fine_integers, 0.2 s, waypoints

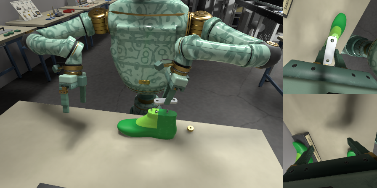R 443 -232 183, 34 1 -94, -94 3 -34, 110. L 379 118 203, 9 -26 -96, -97 -23 -3, 29. Base. Camera 913 101 597, -81 -12 -58, -15 99 0
44320,-23159,18343,-19937,20584,-3366,11000,37894,11836,20303,23243,-18502,3561,2904,0,0,0

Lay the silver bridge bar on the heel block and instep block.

44325,-23138,18347,-19936,20579,-3359,11000,37912,10332,19352,21175,-20473,3401,71,-2,1,1
